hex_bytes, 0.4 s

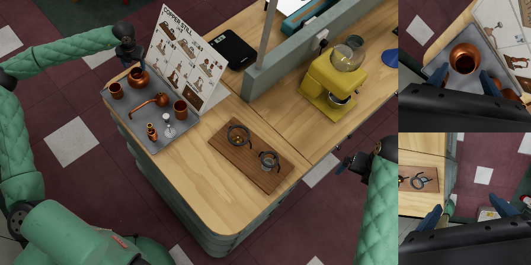R 465 951 310, 0 100 0, 88 0 -47, 110. L -302 1165 908, 0 100 0, 97 0 -23, 73. Camera 1291, -1 90 44, 100 1 0

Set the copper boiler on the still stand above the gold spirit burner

7FC8048008008008010007F880A852800800801563
